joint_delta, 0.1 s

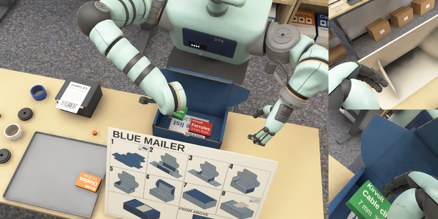R joints 136 44 -106 100 -57 95 38, 413 -35 886, 6 -1 -100, -100 5 -6, 45, tips 13 10 104, 18 67 105, 3 67 105. L joints 93 85 -31 118 136 -111 111, 487 201 1034, -18 -39 -90, -97 -8 23, 47, tips 13 -9 104, 17 -69 106, 3 -69 105. Torso joints 104. Base. Camera 938 103 1717, -52 -17 -84, -33 94 2

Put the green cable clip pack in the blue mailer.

R486463508495488498470485t500515498i500491499m500494499 L500500500500500500501501t500500500i500500500m500500500 B500500500
